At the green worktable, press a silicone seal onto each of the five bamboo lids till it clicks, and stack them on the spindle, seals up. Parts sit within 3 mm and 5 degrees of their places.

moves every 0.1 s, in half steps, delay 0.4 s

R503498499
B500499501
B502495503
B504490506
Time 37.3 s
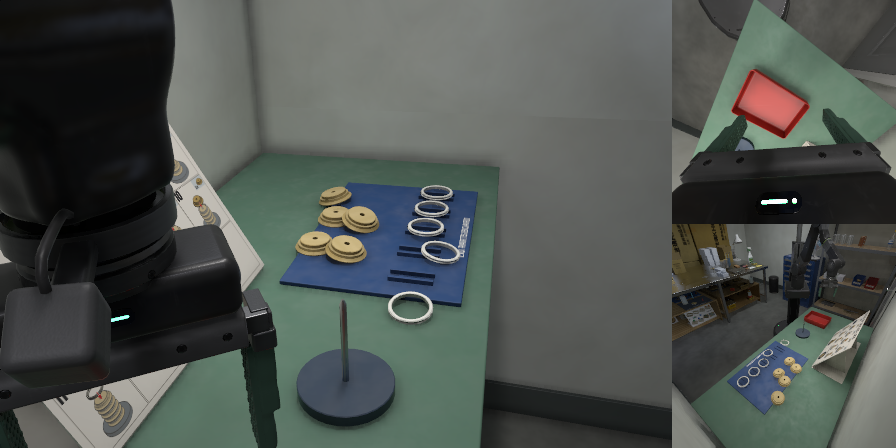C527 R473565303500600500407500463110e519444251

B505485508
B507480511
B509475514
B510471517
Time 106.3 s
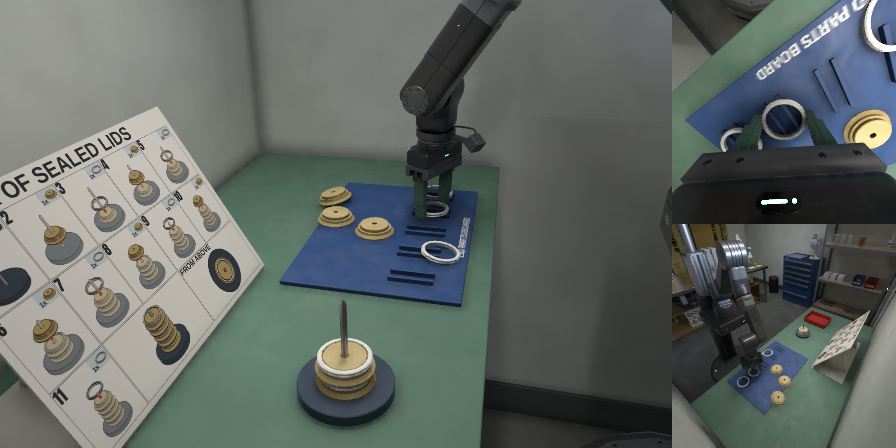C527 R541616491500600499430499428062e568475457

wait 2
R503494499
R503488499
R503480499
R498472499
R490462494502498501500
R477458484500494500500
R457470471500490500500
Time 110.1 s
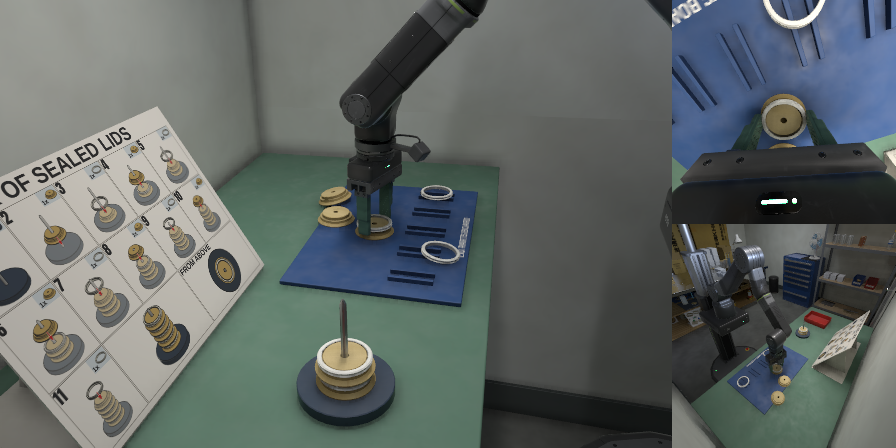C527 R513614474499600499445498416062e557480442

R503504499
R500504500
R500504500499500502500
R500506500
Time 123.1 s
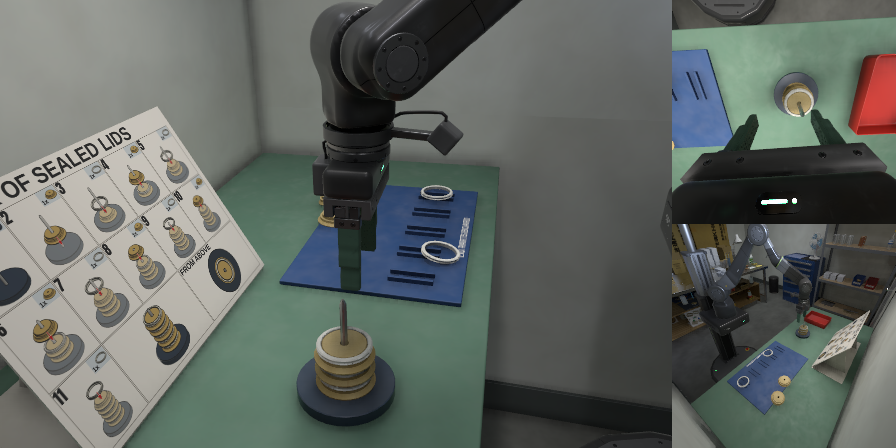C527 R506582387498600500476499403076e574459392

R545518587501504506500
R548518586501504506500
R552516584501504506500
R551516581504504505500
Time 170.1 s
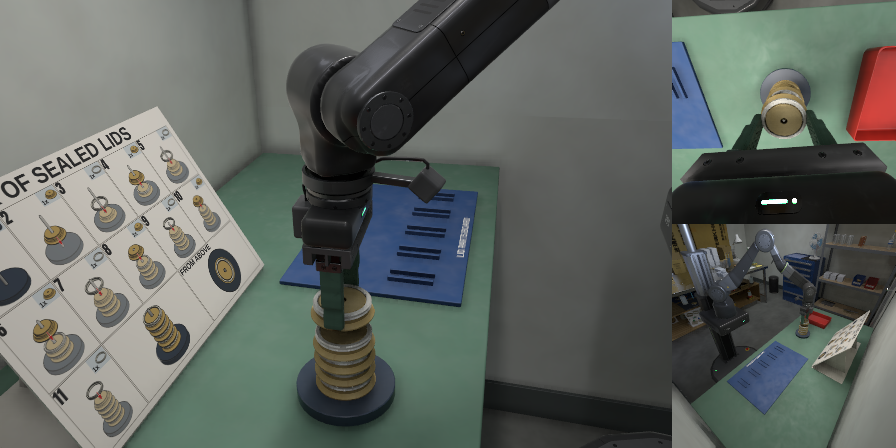C527 R498590376499600503477503403061e567469384

R502508501
R502504501
R502502501
R502502501
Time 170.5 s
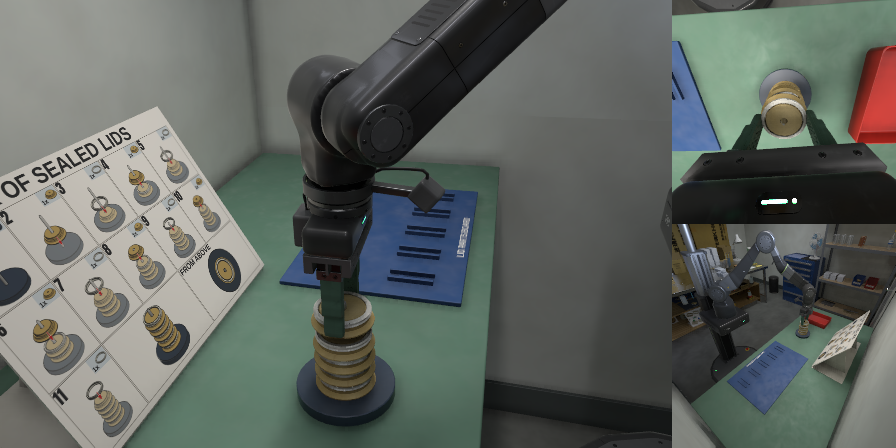C527 R498592376499600503477503403061e566471383

R503502499
R503502502
R503502502
R503502499
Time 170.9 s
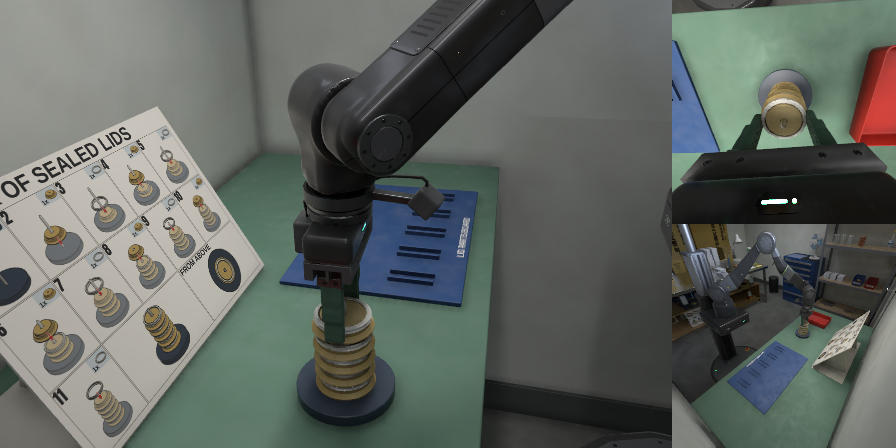C527 R498594376499600503477503403061e565471383

R503502499
hold
hold
R502500501500500500523
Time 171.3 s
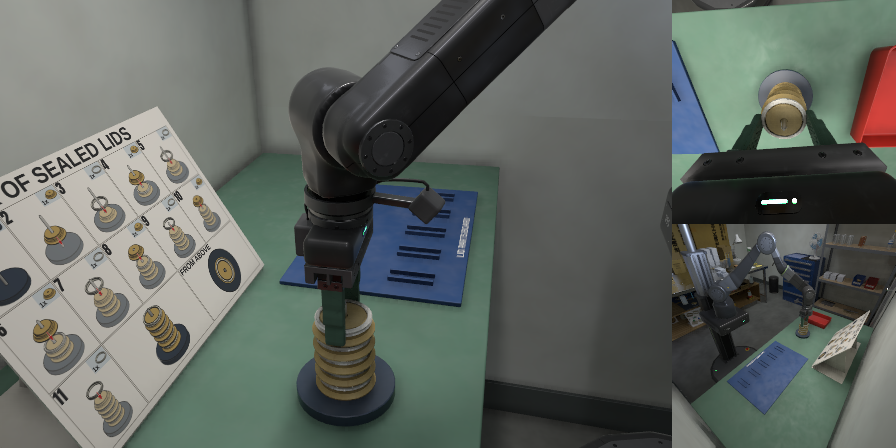C527 R498595376499600503477503403061e565471383

R502498501
hold
hold
R503496502
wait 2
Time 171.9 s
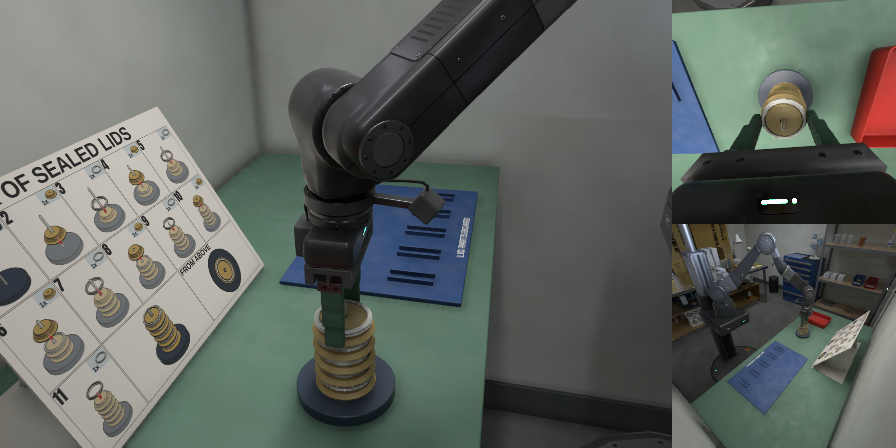C527 R498595376499600503477503403085e565472383

hold
R502492501
R502484501500500500504
R502470501
R503458499500500500511
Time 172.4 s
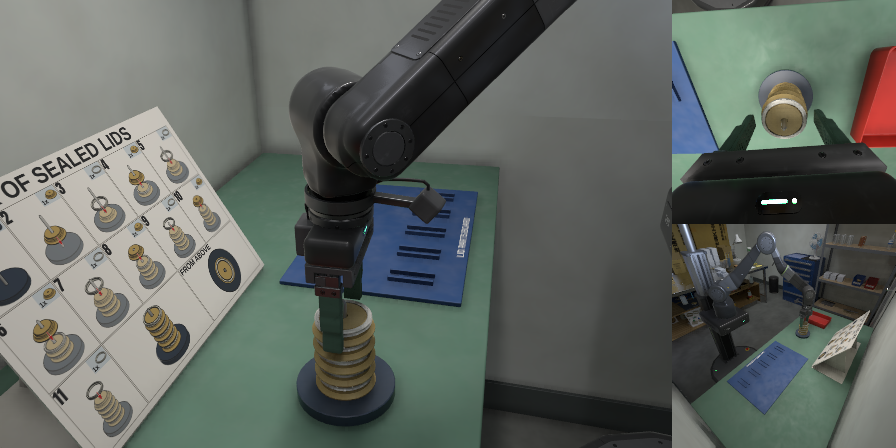C527 R499594376499600503477503403084e565471383

R504442500
R509428501500500500507
R525424501498500499500
R543430503497500501508
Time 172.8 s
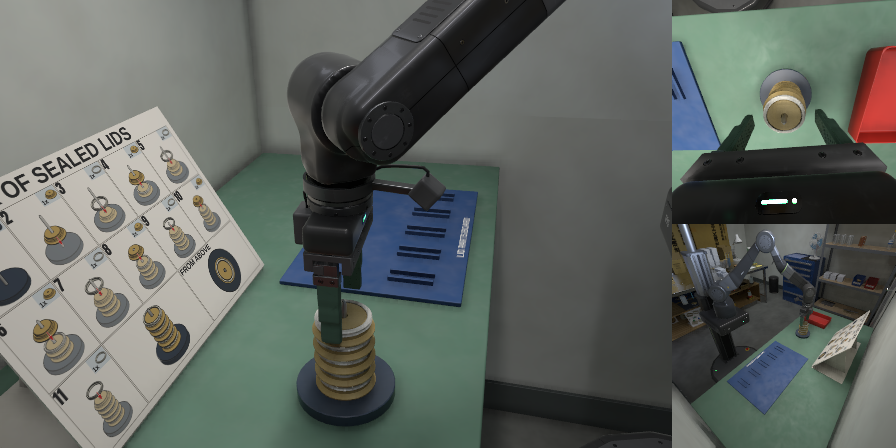C527 R498588376499600503477503403095e568468384

R561440505497500501500
R574450506497500498500
R570462505
R556470504498500499500
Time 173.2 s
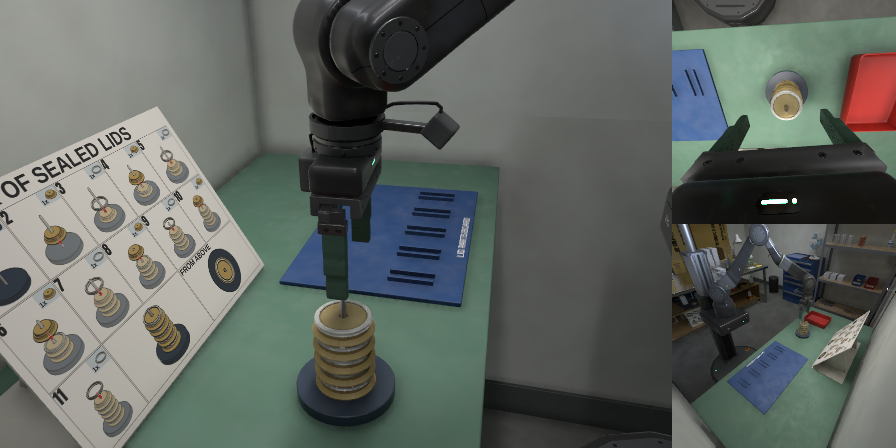C527 R503573376499600502477502403110e577459387

R541480502
R527486502
R517488503
R512490503
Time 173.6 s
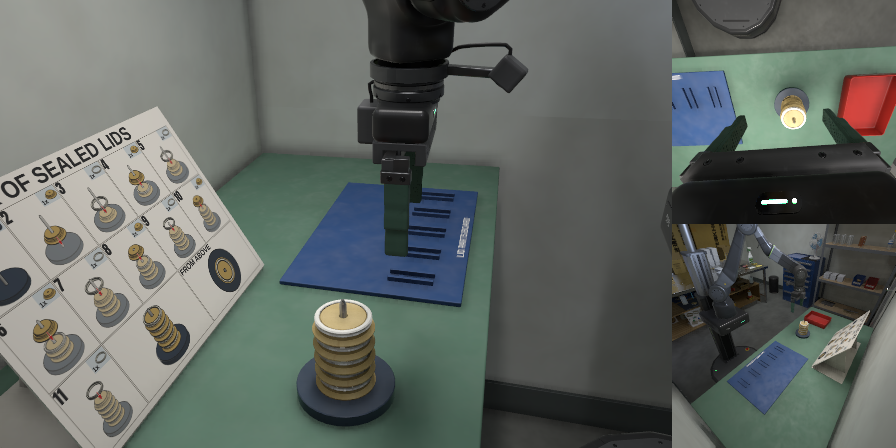C527 R518564377499600500477500403110e590449391

R509494501
hold
hold
hold
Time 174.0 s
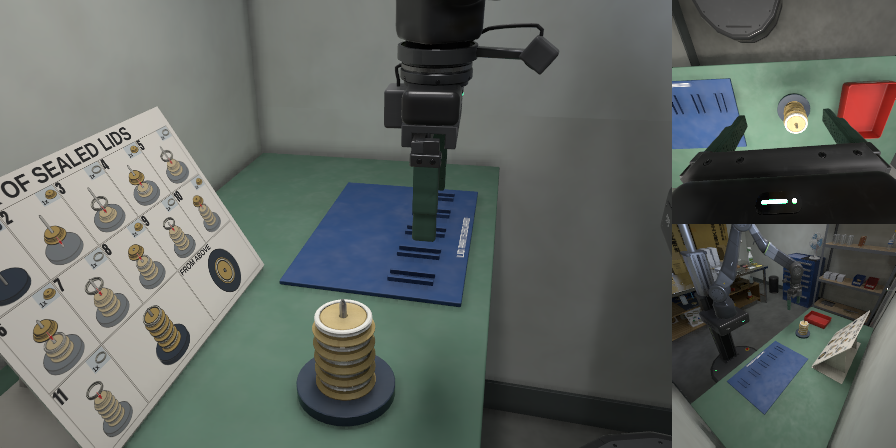C527 R522562377500600500477500403110e594447392

hold
hold
hold
hold
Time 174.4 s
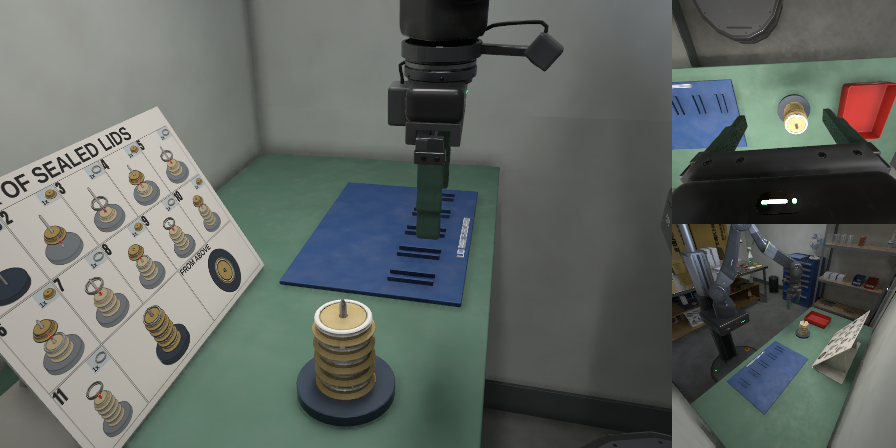C527 R522561377500600500477500403110e594447392

hold
hold
hold
hold
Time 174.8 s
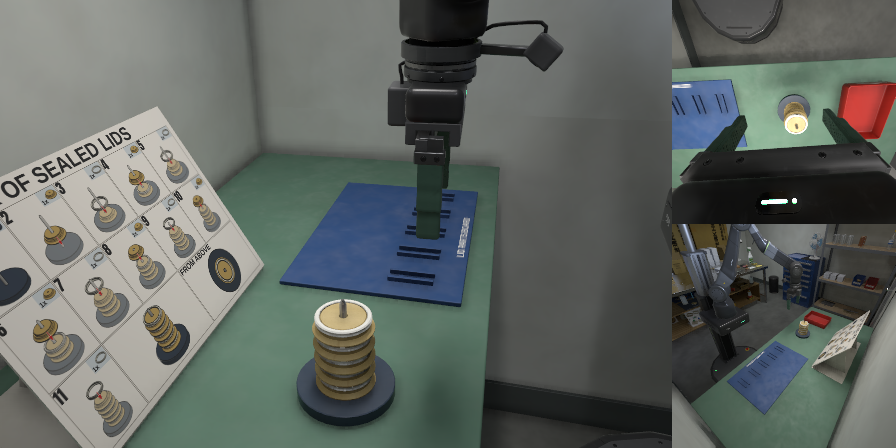C527 R522561377500600500477500403110e594447392

done
